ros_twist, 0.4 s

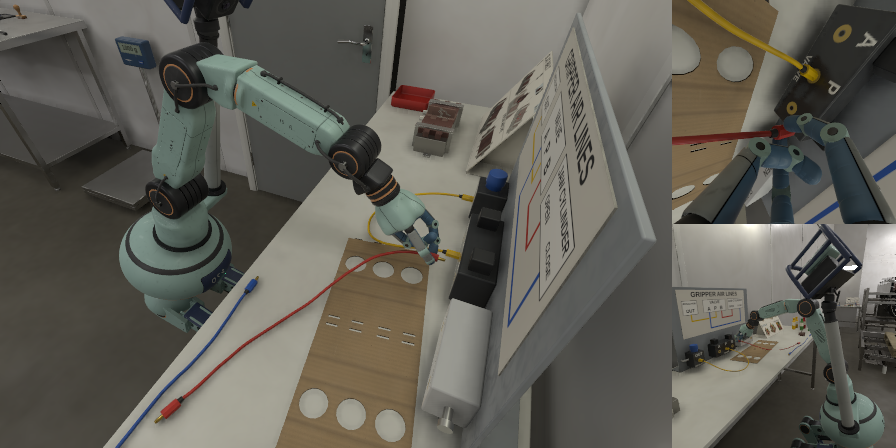R 663 -30 108, 66 0 -75, 75 0 66, 20, tips 0 28 102, 12 1 145, -13 2 145. Base. Camera 678 -542 618, -29 68 -67, 92 40 1

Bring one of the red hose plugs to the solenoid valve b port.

twist: {linear: {x: 0.018, y: 0.007, z: -0.052}, angular: {x: 0.22, y: -0.03, z: -0.06}}
gripper: {position: 0.005}
thumb: {thumb_x: 0.000, thumb_y: 0.000, thumb_z: 0.000}
index: {index_x: 0.000, index_y: 0.000, index_z: 0.000}
middle: {middle_x: 0.000, middle_y: 0.000, middle_z: 0.000}
cmd_vel: {linear: {x: 0.000, y: 0.000}, angular: {z: 0.000}}
